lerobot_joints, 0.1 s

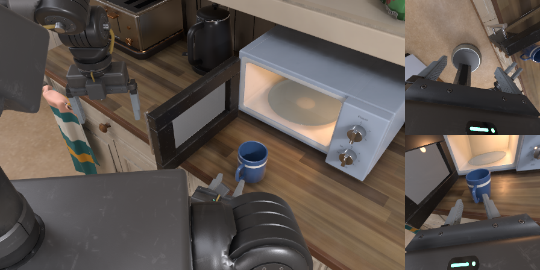R joints -17 -3 -37 142 70 -20 138, 402 -268 84, 87 -43 -25, -44 -90 -1, 46. L joints 124 0 -101 97 -75 32 -172, 457 -6 278, 0 0 -100, 0 -100 0, 110. Torso joints 806. Camera -138 -191 777, 72 -2 -70, -6 -100 -3
{"right_j1.pos": -17.2, "right_j2.pos": -3.2, "right_j3.pos": -36.6, "right_j4.pos": 141.8, "right_j5.pos": 69.6, "right_j6.pos": -20.2, "right_j7.pos": 137.5, "right_grip.pos": 42, "left_j1.pos": 123.7, "left_j2.pos": 0.0, "left_j3.pos": -100.8, "left_j4.pos": 96.5, "left_j5.pos": -75.0, "left_j6.pos": 32.3, "left_j7.pos": -172.4, "left_grip.pos": 100, "t1.pos": 805.9}

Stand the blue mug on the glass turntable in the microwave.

{"right_j1.pos": -16.5, "right_j2.pos": -5.7, "right_j3.pos": -34.7, "right_j4.pos": 138.6, "right_j5.pos": 68.7, "right_j6.pos": -17.1, "right_j7.pos": 138.6, "right_grip.pos": 42, "left_j1.pos": 123.7, "left_j2.pos": 0.1, "left_j3.pos": -100.8, "left_j4.pos": 96.5, "left_j5.pos": -75.1, "left_j6.pos": 32.3, "left_j7.pos": -172.5, "left_grip.pos": 100, "t1.pos": 805.5}
